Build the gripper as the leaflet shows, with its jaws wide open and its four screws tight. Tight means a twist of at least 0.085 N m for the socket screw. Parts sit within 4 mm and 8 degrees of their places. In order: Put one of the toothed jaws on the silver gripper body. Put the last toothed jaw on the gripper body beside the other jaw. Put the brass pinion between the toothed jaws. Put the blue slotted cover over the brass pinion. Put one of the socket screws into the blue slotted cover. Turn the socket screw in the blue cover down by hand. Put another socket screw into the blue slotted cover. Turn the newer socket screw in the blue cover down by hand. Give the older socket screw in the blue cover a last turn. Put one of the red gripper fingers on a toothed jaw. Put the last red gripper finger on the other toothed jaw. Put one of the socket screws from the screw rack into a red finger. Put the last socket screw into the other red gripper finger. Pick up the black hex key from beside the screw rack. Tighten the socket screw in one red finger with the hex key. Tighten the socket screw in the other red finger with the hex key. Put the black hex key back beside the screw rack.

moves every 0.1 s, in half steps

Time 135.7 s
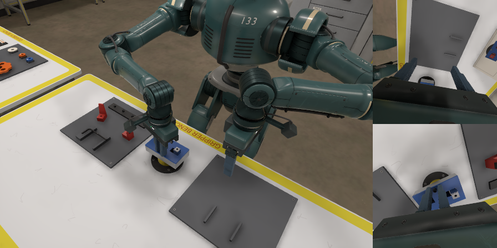C543 R486646375495600498431498572016e446594439 L535619347500600498440498420085e611572347

R500500502500438500500
R500500502500438500500
R500500500500438500500
R500500498502438500500
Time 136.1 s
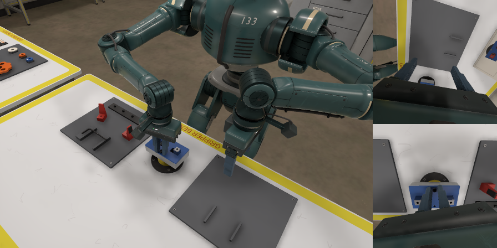C543 R486646376497600496406498533016e446593439 L535619347500600498440498420085e611572347

R500500500502438500500
R502500500500436500500
R500500500500438500500
R500500500500440500500
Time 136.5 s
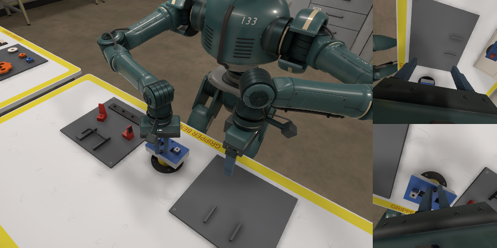C543 R486646376499600496401498487016e445591439 L535619347500600498440498420085e611572347

R500500500500438500500
R500500500502438500500
R500500500502438500500
R502500500500438500500
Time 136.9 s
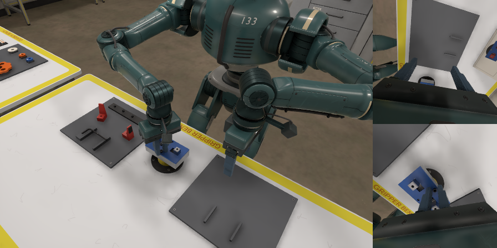C543 R486646375501600496417499444016e445590438 L535619347500600498440498420085e611572347

R500500500500438500500
R500500500500452500500
R500500500500478500500
hold
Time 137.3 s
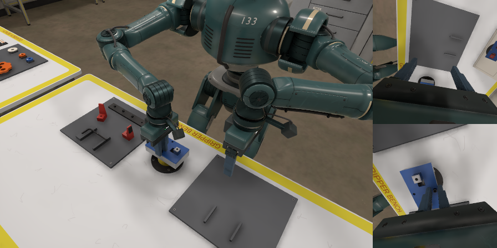C543 R486646375502600497440498420016e445589438 L535619347500600498440498420085e611572347

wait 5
R500500500500500500496
hold
R500500500500500500496
R500500500500500500497
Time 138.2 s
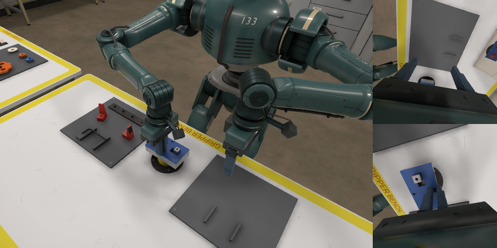C543 R486646375502600497440498420011e445589439 L535619347500600498440498420085e611572347

hold
R500500500500500500497
hold
hold
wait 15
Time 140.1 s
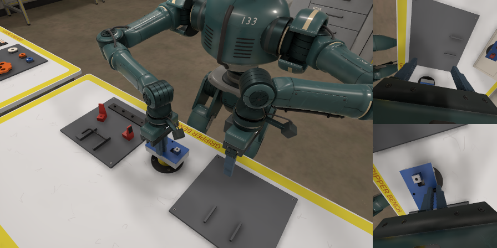C543 R486646375502600497440498420009e445589438 L535619347500600498440498420085e611572347

R500500500500518500500
R500500500500548500500
R500500500500572500500
R500500500500578500500
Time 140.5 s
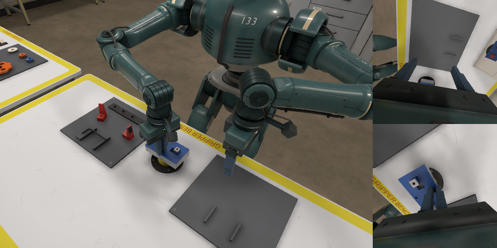C543 R486646375501600496418498442009e445590438 L535619347500600498440498420085e611572347

R500500500498580500500
R500500500498580500500
R500500500498580500500
R500500502500580500500
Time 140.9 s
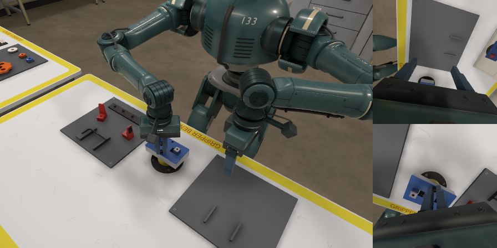C543 R486646375498600495400498498009e445591439 L535619347500600498441498420085e611572347

R500500502500580500500
R500500500500568500500
R500500500500546500500
R500500500498532500500
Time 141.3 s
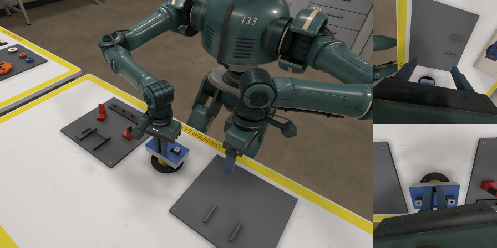C543 R486646375496600497411498545009e446593439 L535619347500600498440498420085e611572347

R500500500498528500500
R500500500500528500500
R500500500500526500500
R500500500500526500500
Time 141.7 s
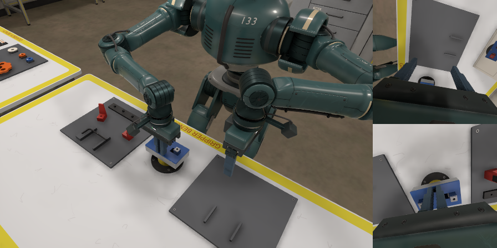C543 R486646375496600497422498562009e446593439 L535619347500600498440498420085e611572347

R500500500500526500500
R500500500500526500500
R500500500500538500500
R500500500498560500500
